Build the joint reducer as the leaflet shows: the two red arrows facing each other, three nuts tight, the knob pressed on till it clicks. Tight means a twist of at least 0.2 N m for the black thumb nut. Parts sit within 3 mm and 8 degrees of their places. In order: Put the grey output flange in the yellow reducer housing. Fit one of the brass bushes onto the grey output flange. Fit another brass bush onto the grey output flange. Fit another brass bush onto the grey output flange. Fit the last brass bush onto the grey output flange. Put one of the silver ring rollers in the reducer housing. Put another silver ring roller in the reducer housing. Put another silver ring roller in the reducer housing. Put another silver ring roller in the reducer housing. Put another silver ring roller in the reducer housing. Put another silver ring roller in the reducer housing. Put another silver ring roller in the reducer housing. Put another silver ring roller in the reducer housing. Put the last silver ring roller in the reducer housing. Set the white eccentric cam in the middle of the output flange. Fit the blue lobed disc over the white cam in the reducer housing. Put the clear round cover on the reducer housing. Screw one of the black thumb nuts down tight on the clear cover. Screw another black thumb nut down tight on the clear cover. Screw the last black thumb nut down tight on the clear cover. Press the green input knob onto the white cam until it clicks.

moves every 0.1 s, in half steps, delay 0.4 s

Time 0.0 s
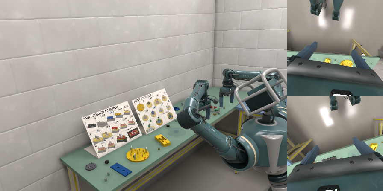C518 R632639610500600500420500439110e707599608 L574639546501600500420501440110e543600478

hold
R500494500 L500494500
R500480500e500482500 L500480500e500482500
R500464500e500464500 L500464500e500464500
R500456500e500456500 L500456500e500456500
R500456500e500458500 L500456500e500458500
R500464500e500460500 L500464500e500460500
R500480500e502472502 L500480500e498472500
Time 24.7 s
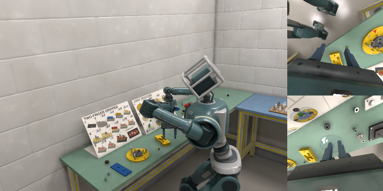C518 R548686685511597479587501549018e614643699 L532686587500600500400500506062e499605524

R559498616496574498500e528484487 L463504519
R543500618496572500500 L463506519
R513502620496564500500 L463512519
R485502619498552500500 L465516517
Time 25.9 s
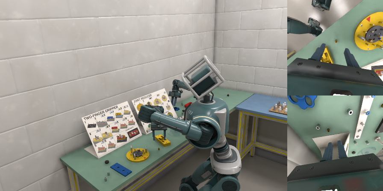C518 R554689749478594473577499436018e610640700 L515694596500600500400500506062e496613527

hold
hold
hold
hold
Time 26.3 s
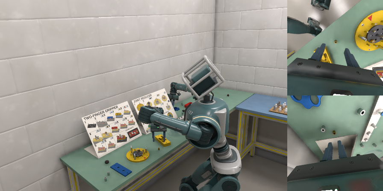C518 R550695751478594473577500437018e601639701 L514696597500600500400500506062e496615528

hold
R500516500500508500500 L498510500500500500460
R502532502500514500500 L498520500500500500460
R502540502500512500500 L498528500500500500460e500508508
R502544500500506500500 L498534500500500500467
R502540500500504500500 L498542500
R500530500 L498550500
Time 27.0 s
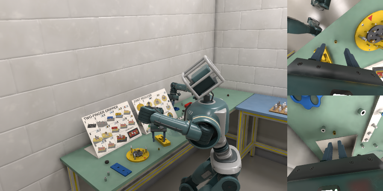C518 R550697751478594474576500435018e602640701 L514697597500600500400500506060e496615528

R500524500 L498546500
R500518500 L500534500
R500510500 L500518500
hold
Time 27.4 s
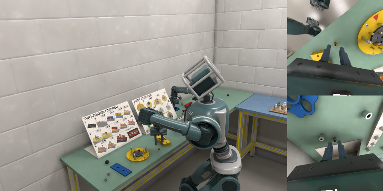C518 R551706752476594475571500430018e602642701 L514704597500600500400500506024e495619530

hold
L500500500
hold
hold
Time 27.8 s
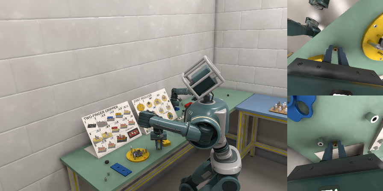C518 R551710751476594475571500430018e601642701 L514712597500600500400500506018e494624531

R500500500500500500482 L500500500500500500482
hold
hold
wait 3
R500472500 L500486500
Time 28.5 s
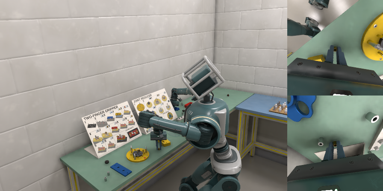C518 R551710752476594475571500430011e601642701 L514712597500600500400500506011e494624531

R500440500 L500468500
R500414500 L500452500e506468492
R500400498 L500442500
R508406488500496500500 L498438498
R519424475500492500500 L496440492500502500500
R536450451498486500500 L489454482500506500500
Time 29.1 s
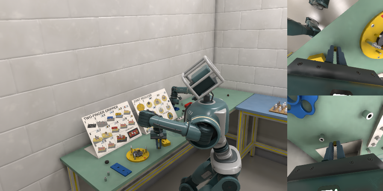C518 R551703752476594476571500430011e603641701 L514709597500600500400500506010e495622530

R545474424498480500500e579526479 L483470471500510500500
R528488401498474500500e577534475 L479478465500512500500e498490458
R501498384498470500500e557528478 L477480463498512500500e500486460
R475502381498470500500e535514485 L474484461498512500500
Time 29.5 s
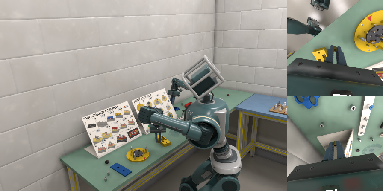C518 R553683749476594476573501432011e609639700 L513696596500600500400500506010e496615526

R457502384496470500500e510506496 L472484459500514500500
R442500386496470500500 L474484461500512500500
R434502388498472500500 L479488467498510500500
R432502391498474500500 L485492477498508500500
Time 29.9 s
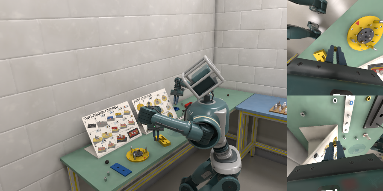C518 R559679729481594472584501446011e625645696 L509690589500600500401500515010e496612517

R430502393498472500500 L489494484500506500500
R430500393498472500500 L494496492
R430500391498474500500
R430502393498474500500 L500500500
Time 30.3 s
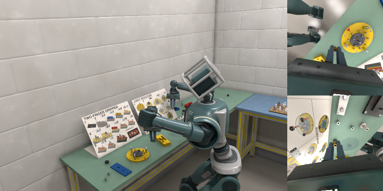C518 R548680704488594469594501466011e624645696 L503686580500600500403500524010e496612507

R430502393498474500500e404470510
R430500395498474500500e400464504
R430500395498474500500e390462494
R428502395498474500500
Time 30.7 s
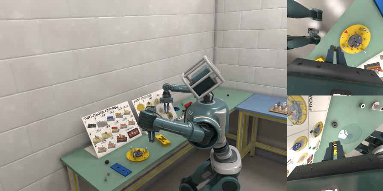C518 R533679680495594467599500486011e610640700 L502686578500600500404500526010e496612505

R428502395498474502500
R430502395498474502500
R430502395498474500500
R430502395498474500500
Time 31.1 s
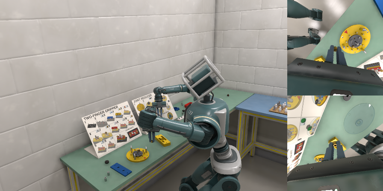C518 R518679657502594467600499506011e588632701 L502686578500600500403500526010e496612505

R430502395498474500500
R430502395498474500500
R428502395500474502500e400496406
R428502395500474502500e410496395
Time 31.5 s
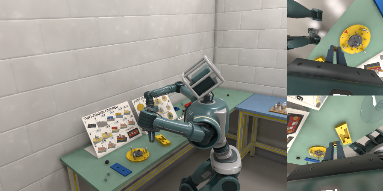C518 R503680634509594467597500526011e561628693 L502686578500600500403500526010e496612505

R430504397500474502500
R436514404498476500500
R445526414498478500500
R455544434500484502500
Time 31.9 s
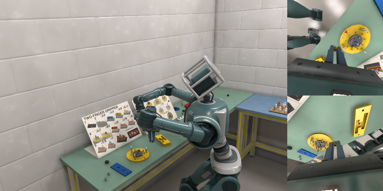C518 R488680611516594470589499545011e538627674 L502686578500600500403500526010e496612505

R468560453500488502500
R481558475
R492544490
R498524498
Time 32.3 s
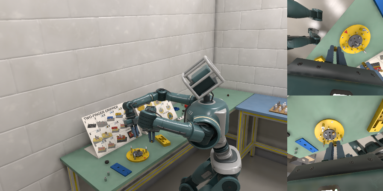C518 R474682590522594473579499561011e523630650 L502686578500600500403500526010e496612505

hold
hold
R500500500
hold
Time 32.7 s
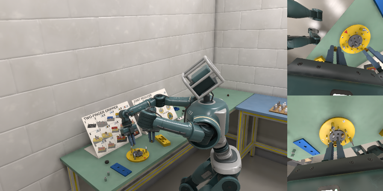C518 R470693583522594474576500565011e520636640 L502686578500600500403500526010e496612505

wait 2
R502518498
R502534496
R500534496
R500526498
R500520500
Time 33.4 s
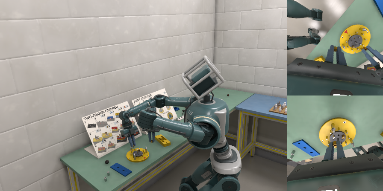C518 R470695583522594474576500565011e520637640 L502686578500600500403500526010e496612505

R500518500
R500516500
R500514500
hold
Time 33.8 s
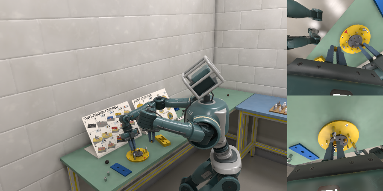C518 R470702582522594474576500565011e519640639 L502686578500600500403500526010e496612505

R500502500
hold
hold
R500502500500500500510
